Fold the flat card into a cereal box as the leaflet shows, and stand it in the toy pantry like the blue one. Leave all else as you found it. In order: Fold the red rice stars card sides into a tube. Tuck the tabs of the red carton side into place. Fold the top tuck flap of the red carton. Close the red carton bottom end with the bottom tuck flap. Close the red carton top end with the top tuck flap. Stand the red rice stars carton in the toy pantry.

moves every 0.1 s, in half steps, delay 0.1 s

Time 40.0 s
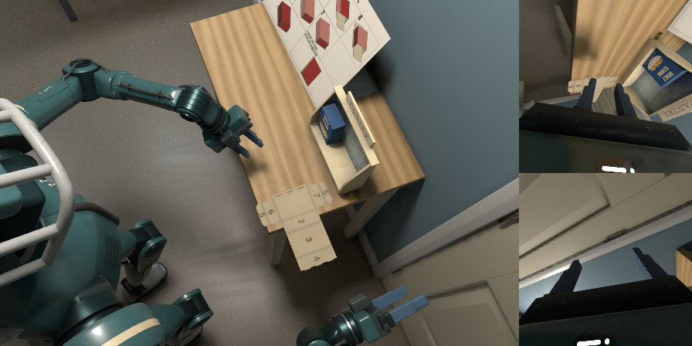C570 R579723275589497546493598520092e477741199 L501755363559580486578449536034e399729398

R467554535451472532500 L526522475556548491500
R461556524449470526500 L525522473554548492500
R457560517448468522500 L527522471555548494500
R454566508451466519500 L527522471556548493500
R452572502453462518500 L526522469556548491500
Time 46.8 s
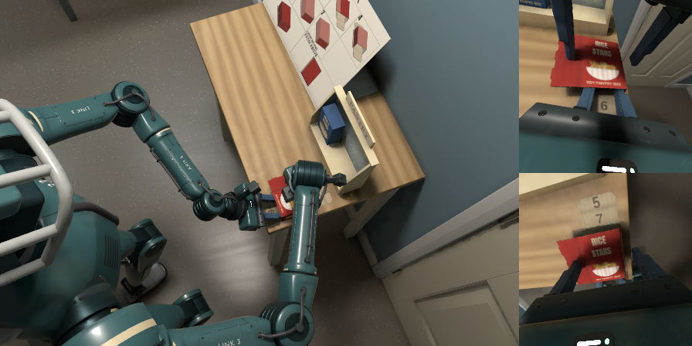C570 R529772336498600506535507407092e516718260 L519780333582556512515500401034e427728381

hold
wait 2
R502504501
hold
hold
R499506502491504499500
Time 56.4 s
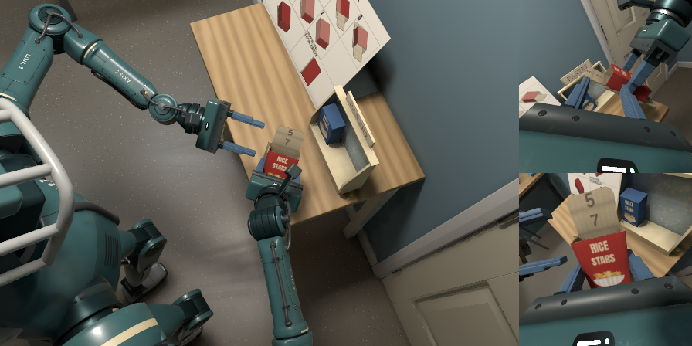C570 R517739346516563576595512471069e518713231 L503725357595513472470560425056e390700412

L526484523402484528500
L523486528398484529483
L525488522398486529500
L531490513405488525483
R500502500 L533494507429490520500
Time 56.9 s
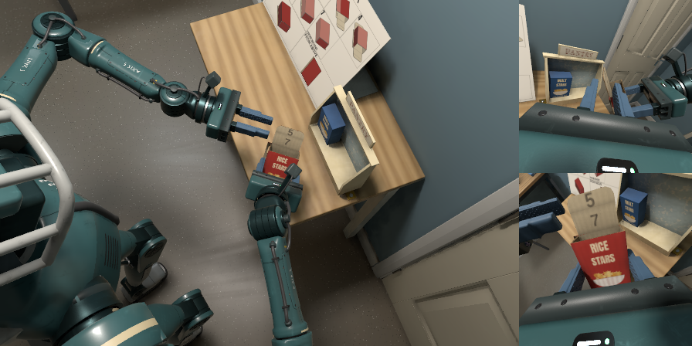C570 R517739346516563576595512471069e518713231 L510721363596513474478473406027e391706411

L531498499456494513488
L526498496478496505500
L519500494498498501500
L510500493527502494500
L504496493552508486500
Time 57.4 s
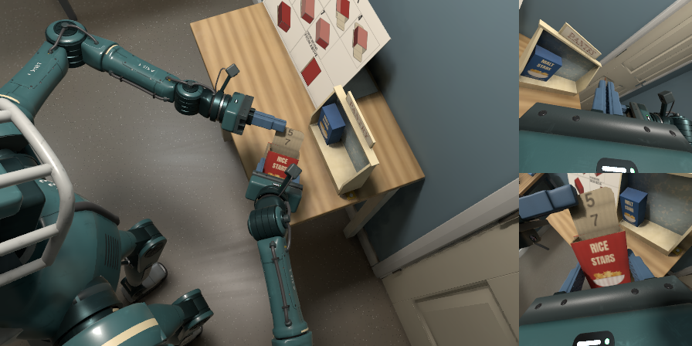C570 R517739346516563576595512471069e518713231 L517721363596513474487438423003e397708409

L500494492563510481500
L500494492567510480500
L499496490575510479500
L498498488587510476500
L496502487592512474500
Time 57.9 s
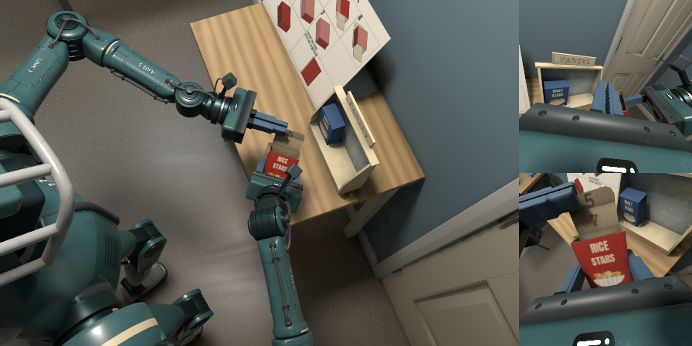C570 R517739346516563576595512470069e518713231 L517719360596513473474494404004e399702410

L496504487595512475504
L496506487595512475500
L495508485594514473500
L496512487592514474500
L497516489585512478500
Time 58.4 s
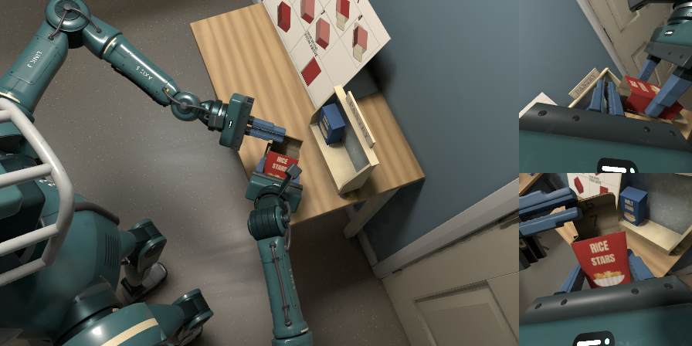C570 R517740346516564576595512471069e518713231 L516720357596512474474577442007e403691410

L497516490564508485500
L498512492537504491500
L499500490498500501500
L499488490464496511500
L496480493443492517500
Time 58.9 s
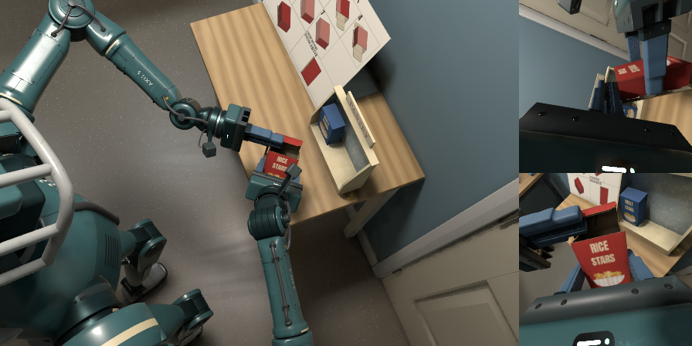C570 R517739346516563576595512471069e518713231 L515723354596513474483597483006e407685409

R500500500 L490478495429490520500
L475484501419490523500
L459492510411488525540
L449506509411488523540
L444522500411488523540
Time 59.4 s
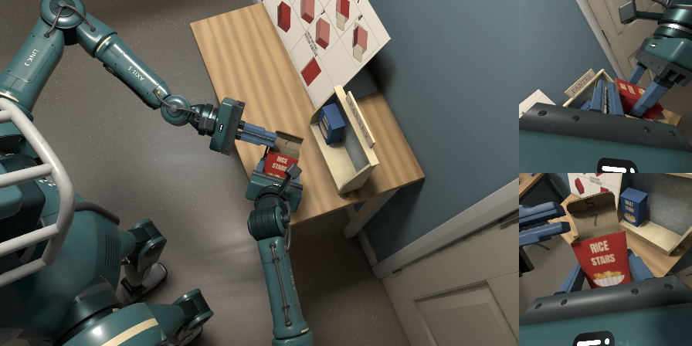C570 R517739346515563576595512471069e518713231 L510719354596514474471559425007e399692411

L448546487413488524540
L454564474415488524500
L462576465418490521500
L471580461422490519500
L479582458423490521500
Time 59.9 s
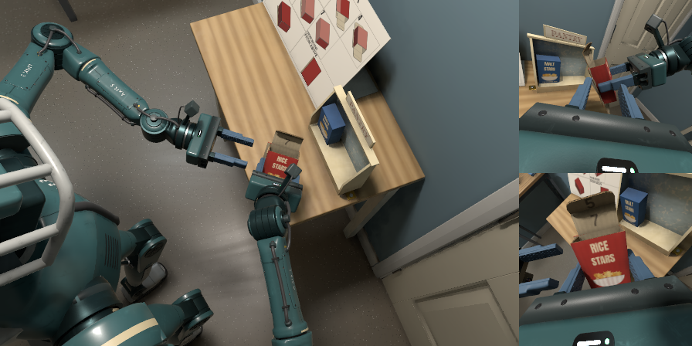C570 R517739346515563576595512471069e518713231 L497732349596513474477478405053e385715408

L487582456423490521500
L495578457419488523500
L503566461417488523500
L510546472427490522500
L514524483445492517500
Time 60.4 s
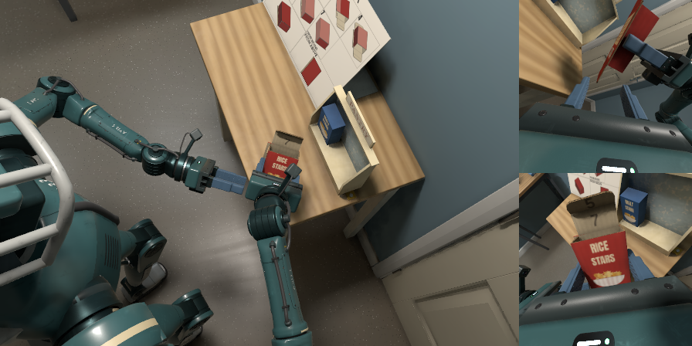C570 R517739346516563576595512471069e518713231 L494753338596513474497415447057e377741390

L508510491469496509500
hold
hold
hold
hold
L507502502536504489484
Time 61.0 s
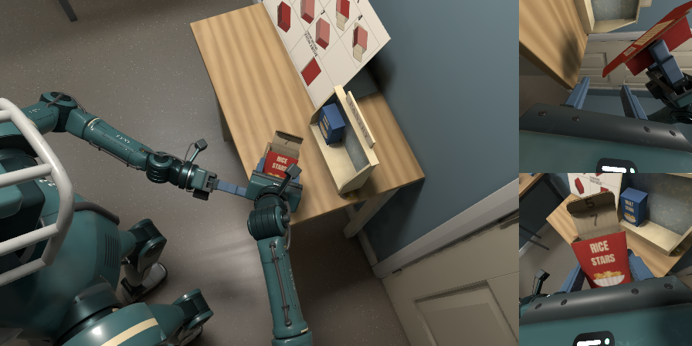C570 R517739346516563576595512471069e518713231 L496756336596513474506404472057e377746386

L514506506573508478471
L520510502577510477500
L522508497563508481470
L525506494540504488500
L527504492518502497481
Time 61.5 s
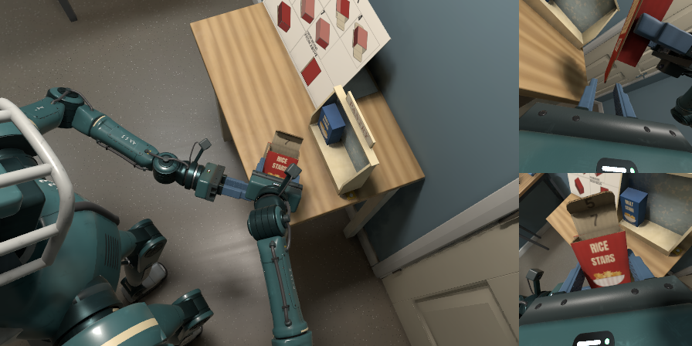C570 R517739346516563576595512471069e518713231 L500758336596512474489431428026e383744388

L522502491
L520502496496500501500
L511500495473498506500
L504496493450494513500
L500494492438492517500
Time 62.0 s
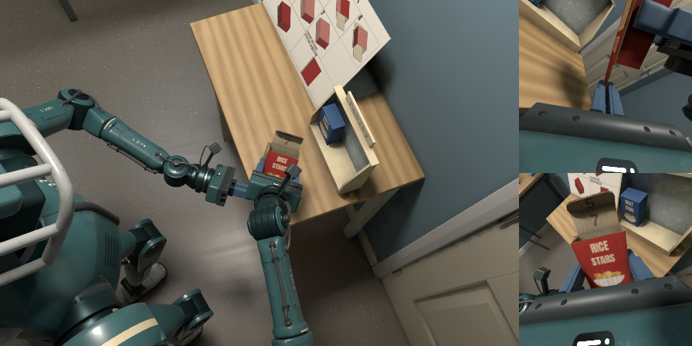C570 R517739346516563576595512471069e518713231 L506758335596512474489431428004e388745386

L498492492434492518500
L498490494423490521500
L499488498413488524497
L502486499410488525500
L502486501408488526504
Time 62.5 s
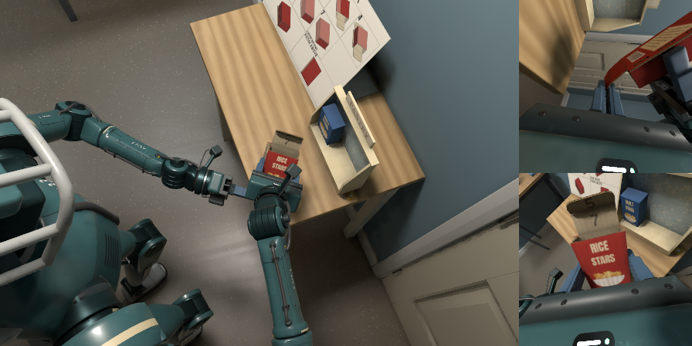C570 R517739347515563576595512471069e518713231 L506756333596512474510401490004e386749380

L501488504407488524500
L502486506405486525500
L504484507409488524500
L505484511415488522500
L505486511436492517500
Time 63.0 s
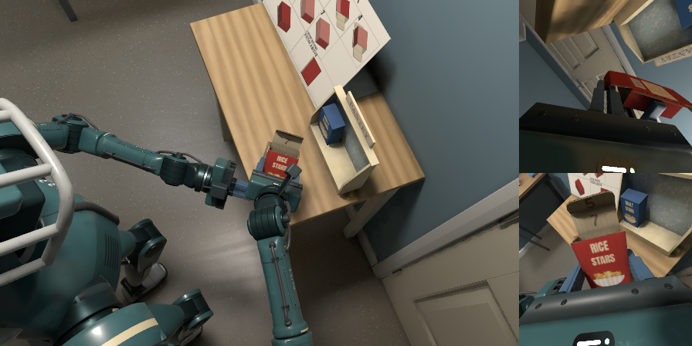C570 R517739347516563576595512471069e518713231 L506752333596512474527435571007e384754374

L503490510465496509500
L500490500502500499500
L496492487531502493500
L492494480531502491500
L483496480515502495500
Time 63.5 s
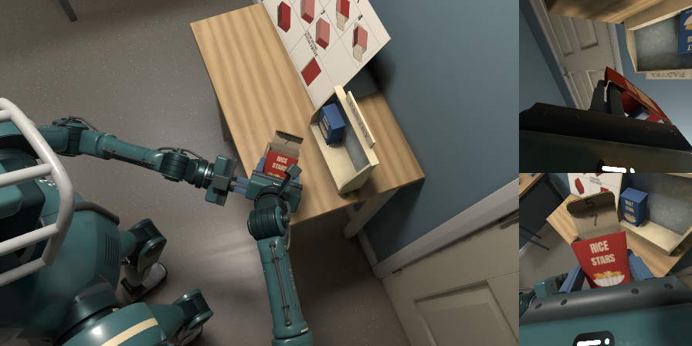C570 R517739346516563576595512471069e518713231 L506749334596512475528453584007e384754372

L470498492494500502500
L460508506477498507540
L473526521465496509540
L491540532459494510540
L499542532461494510537
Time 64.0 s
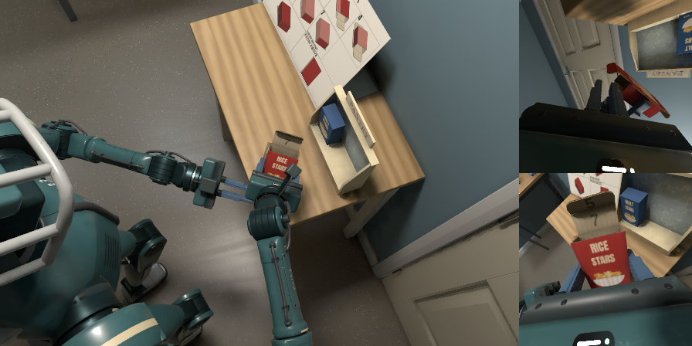C570 R517739346516563576595512471069e518713231 L499751334596512474528461588019e376755371

L501530525469496507500
L500516513483498505500
hold
L500502500
hold
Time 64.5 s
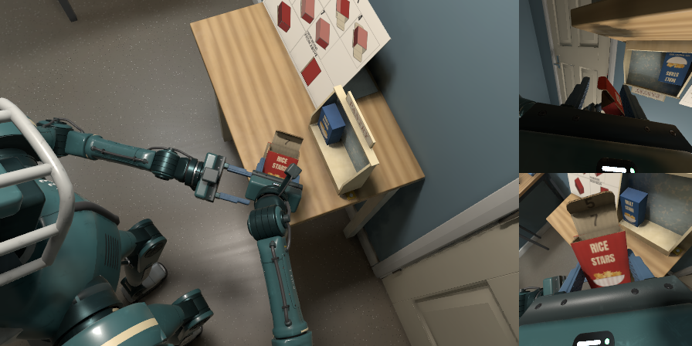C570 R517739346516563576595512471069e518713231 L499758339596512475527484595056e374755372

hold
L519504494510504499488
L539508490518506499478
L550506487518504499500
L554502486514502498481
L543496491
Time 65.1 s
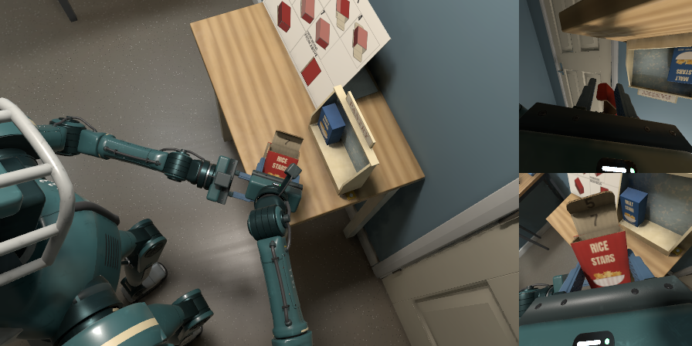C570 R517739346516563576595512471069e518713231 L508759337595514473530473592030e382754373

L528490496496500501495
L514486498473496508500
L503484497452492513496
L501482496434490518500
L501482496423490521496
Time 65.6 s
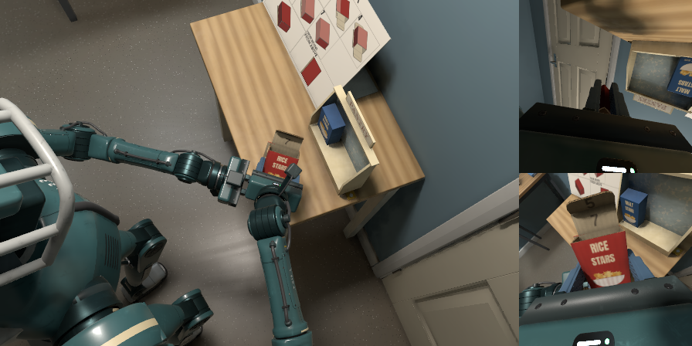C570 R517739347516563576595512471069e518713231 L513756335595514473527498596017e389755369

L501482496417488523500
L503478495417486523496
L503480497418486525500
L503480497423488523500
L501482498442490516500
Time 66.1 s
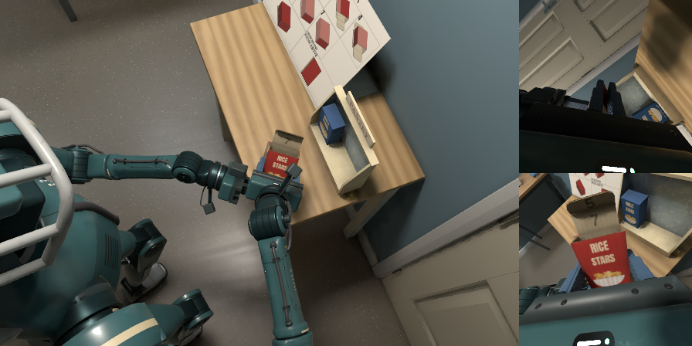C570 R517739347515562577595512471069e518713231 L513751333595514472508576564009e388761352

L502482499467492510500
L502486499494498502500
L503486497519502494503
L503486495533504492500
L500486494537504491500
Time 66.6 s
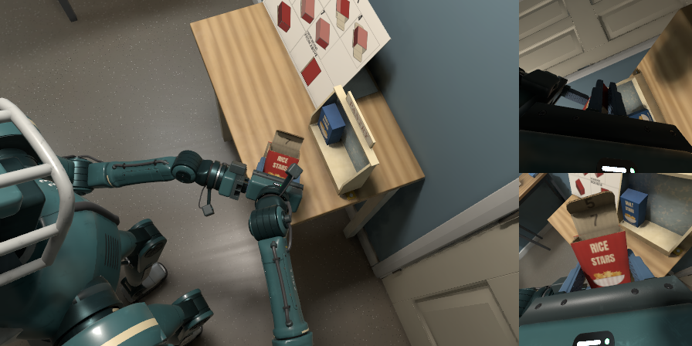C570 R517738346515563576595513471069e518713231 L514748333595513473507578562012e389761350

L502486493535504491500
L503486495529504493500
L504488499522504495500
L501494504
L501494504504500499500
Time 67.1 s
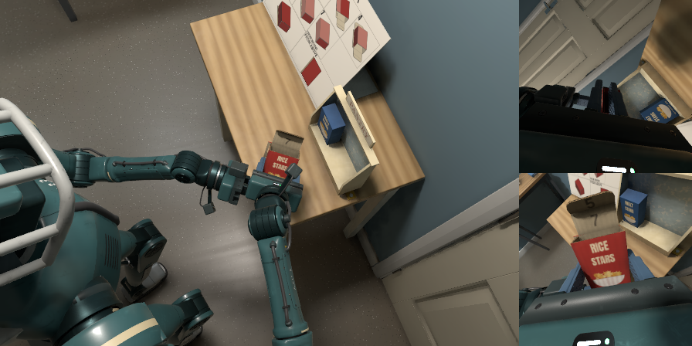C570 R517739347516563576595512471069e518713231 L514746332595514473513563577013e390761353

hold
L502496501502500499500
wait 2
L495502497
L488510493
L472514496
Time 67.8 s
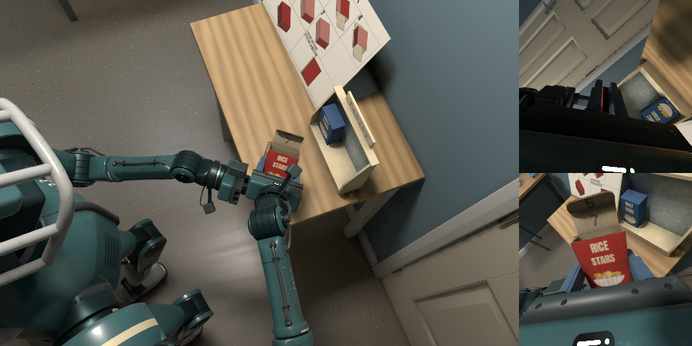C570 R517739347515563576595512471069e518713231 L513746332595513473513562577013e390761353

L455516503502502501540
L443506517508502500540
L438494531510502497537
L447476545485498505500
L459462558458494513500
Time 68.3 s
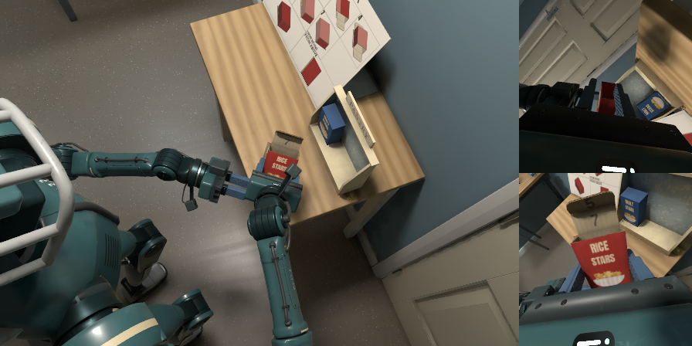C570 R517739346515563576595512471069e518713231 L501747335595514473514558580037e377760358

L482450566450492513500
L507444571454492512500
L523442570460494512500
L533442567460494512500
L542444562457494511500
